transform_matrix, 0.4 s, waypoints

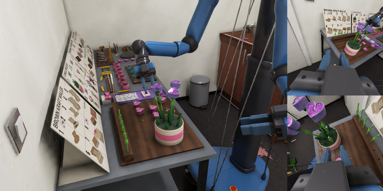R 569 0 202, 6 69 -72, 95 -25 -16, 30. L 451 450 257, 70 -63 -34, -67 -74 0, 30. Base. Camera 899 829 660, -30 -83 -48, -93 37 -6
right matrix: 0.293 0.954 0.064 0.569 0.677 -0.254 0.691 0.000 0.675 -0.159 -0.720 0.202; gripper: 0.030
left matrix: 0.251 -0.669 0.699 0.451 -0.227 -0.743 -0.630 0.450 0.941 -0.001 -0.339 0.257; gripper: 0.030
base: 0.000 0.000 0.000

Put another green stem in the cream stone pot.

right matrix: 0.436 0.878 0.199 0.605 0.672 -0.464 0.576 -0.027 0.598 -0.118 -0.793 0.184
left matrix: 0.251 -0.669 0.699 0.451 -0.228 -0.743 -0.629 0.450 0.941 -0.001 -0.339 0.257
